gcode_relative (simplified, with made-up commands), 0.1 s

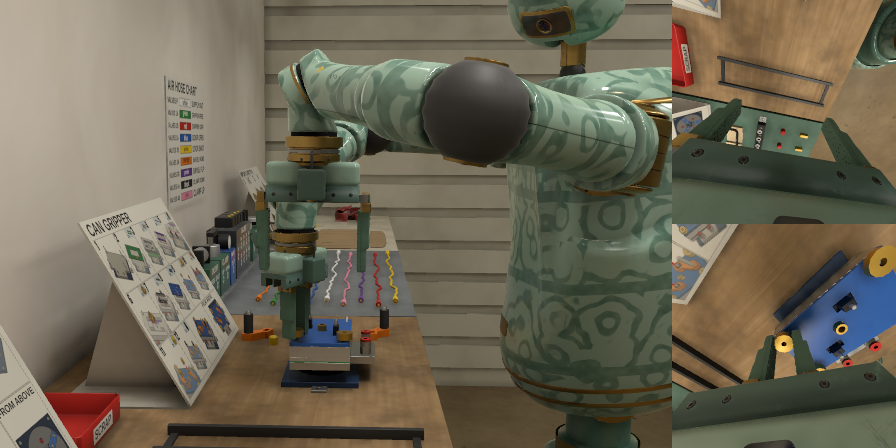R 472 48 91, 0 1 -100, -47 -88 -1, 22. L 422 254 233, 1 1 -100, -100 -3 -1, 108. Base. Camera 324 1140 384, 8 -99 -12, -100 -8 0

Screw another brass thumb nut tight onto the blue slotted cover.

T1 G91 G1 X0.0 Y0.0 Z0.0 A0.0 B-0.1 C-12.0 S0.2
